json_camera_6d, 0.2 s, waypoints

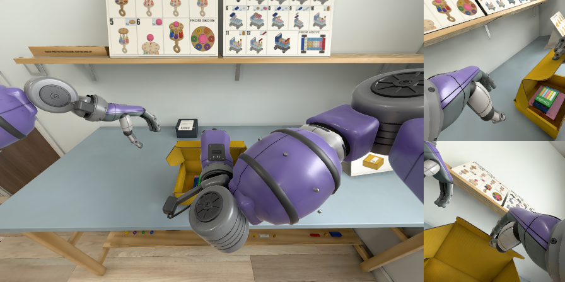R -4 15 401, -1 5 100, 0 -100 5, 0, tips 15 41 123, 20 55 124, 4 56 124, -13 55 122. L -206 -16 457, 31 75 59, -41 66 -63, 62, tips 15 -8 125, 21 -85 125, 4 -86 125, -13 -86 122. Base. Head 0 36. Camera 476, 0 -81 -58
{"right": {"position": [-0.004, 0.015, 0.401], "rotation": [-1.000, -0.004, -0.006, 0.004, -0.999, 0.050], "gripper": 0.000, "thumb": [0.015, 0.041, 0.123], "index": [0.020, 0.055, 0.124], "middle": [0.004, 0.056, 0.124], "ring": [-0.013, 0.055, 0.122]}, "left": {"position": [-0.206, -0.016, 0.457], "rotation": [0.857, 0.052, -0.513, -0.415, 0.660, -0.626], "gripper": 0.062, "thumb": [0.015, -0.008, 0.125], "index": [0.021, -0.085, 0.125], "middle": [0.004, -0.086, 0.125], "ring": [-0.013, -0.086, 0.122]}, "base": [0.000, 0.000, 0.000], "head": [0.000, 0.620]}

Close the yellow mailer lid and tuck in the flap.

{"right": {"position": [-0.004, 0.022, 0.406], "rotation": [-1.000, 0.003, 0.000, -0.003, -0.996, 0.093], "gripper": 0.000, "thumb": [0.015, 0.041, 0.122], "index": [0.020, 0.056, 0.124], "middle": [0.004, 0.057, 0.124], "ring": [-0.013, 0.056, 0.122]}, "left": {"position": [-0.207, -0.017, 0.457], "rotation": [0.856, 0.051, -0.514, -0.415, 0.660, -0.626], "gripper": 0.062, "thumb": [0.015, -0.008, 0.124], "index": [0.021, -0.086, 0.125], "middle": [0.004, -0.086, 0.125], "ring": [-0.013, -0.086, 0.122]}, "base": [0.000, 0.000, 0.000], "head": [-0.004, 0.621]}
